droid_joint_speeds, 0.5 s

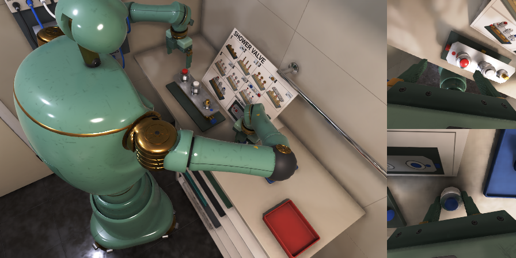R joints 92 53 -114 101 -120 74 -151, 458 -300 825, 0 0 -100, 0 -100 0, 47. L joints 82 31 -71 99 125 -129 111, 490 135 984, 0 0 -100, 0 -100 0, 110. Torso joints 321. Base. Camera -110 -510 1762, 42 36 -84, 71 -70 6

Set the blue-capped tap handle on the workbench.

[-0.04, -0.02, 0.00, -0.04, 0.00, -0.04, 0.01, 0.66, 0.00, 0.00, 0.00, -0.01, 0.00, 0.00, 0.00, 0.00, 0.000, 0.000, 0.000, 0.000]
